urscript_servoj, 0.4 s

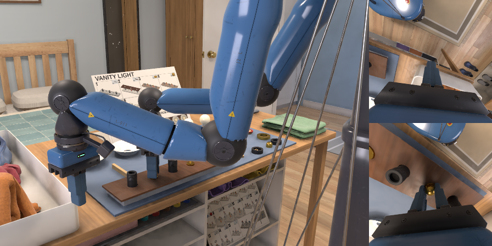R joints -42 21 71 0 -92 10, 441 107 853, 0 0 -100, -52 85 0, 24. L joints 35 2 111 0 -112 -35, 370 420 930, 0 0 -100, 0 100 0, 0. Torso joints 758. Base. Camera -226 811 1319, 58 -75 -31, -79 -61 0
servoj([-0.7296, 0.3698, 1.2325, -0.0002, -1.6040, 0.1807]) # right
rq_move(190) # right
servoj([0.6126, 0.0280, 1.9327, -0.0028, -1.9614, -0.6126]) # left
rq_move(255) # left
set_torso([0.758])
set_base([0.000, 0.000, 0.0000])

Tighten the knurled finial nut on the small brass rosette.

servoj([-0.7288, 0.3705, 1.2306, 0.0015, -1.6023, 1.0949]) # right
rq_move(255) # right
set_base([0.000, 0.000, 0.0003])
